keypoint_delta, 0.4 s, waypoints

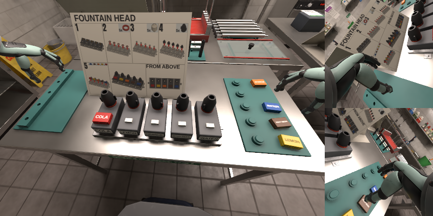R 338 258 215, 0 100 0, -24 0 97, 70, tips 12 -2 104, 18 81 106, 4 80 106. L -379 252 336, 1 100 0, -65 1 -76, 63, tips 13 -1 105, 18 -77 106, 4 -77 105. Base. Head 5 37. Camera 406, -2 80 59, 100 3 0

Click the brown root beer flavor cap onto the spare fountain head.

R559558500487501502514501498t500499500m500500500 L500500500503500503497500497t500501500i500500500m500500500 B500500500
